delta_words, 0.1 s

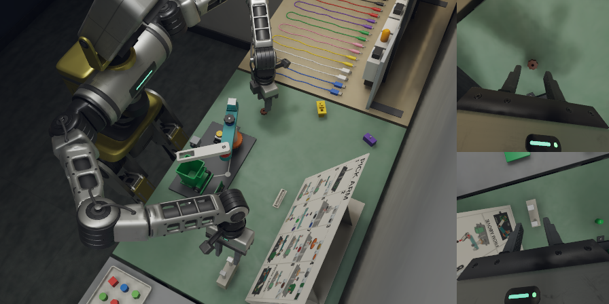R -79 1099 368, -12 97 -23, -88 0 47, 42. L 39 1168 920, -1 100 0, 37 1 -93, 47. Base. Camera 1231, -6 85 53, 100 7 0

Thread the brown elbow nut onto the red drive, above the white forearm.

R up 1 L down 7 near 1 tipaway 0
